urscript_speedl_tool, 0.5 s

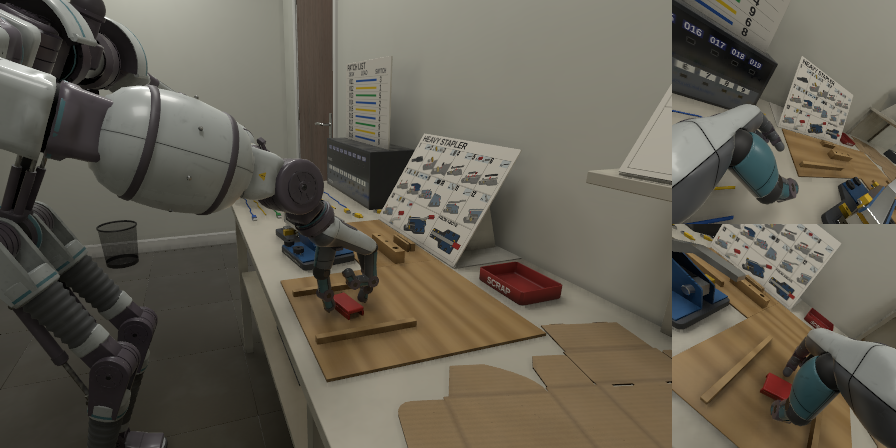R 20 353 690, 0 100 0, 88 0 47, 29, tips 21 24 154, 22 92 154, 9 54 93. L -95 301 1308, 28 45 -85, -95 0 -31, 34, tips 21 -20 153, 21 -95 154, 9 -55 93. Camera 385, 0 30 96, 100 0 0

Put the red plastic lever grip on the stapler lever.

speedl(in_tool([0.000, -0.002, 0.005, 0.00, 0.00, 0.00]), a=5) # right
rq_move(204) # right
set_thumb([0.000, 0.010, -0.001]) # right
set_index([0.000, -0.006, 0.000]) # right
set_middle([0.000, 0.000, 0.000]) # right
speedl(in_tool([0.000, 0.000, 0.000, 0.00, 0.00, 0.00]), a=5) # left
rq_move(181) # left
set_thumb([0.000, 0.000, 0.000]) # left
set_index([0.000, 0.000, 0.000]) # left
set_middle([0.000, 0.000, 0.000]) # left
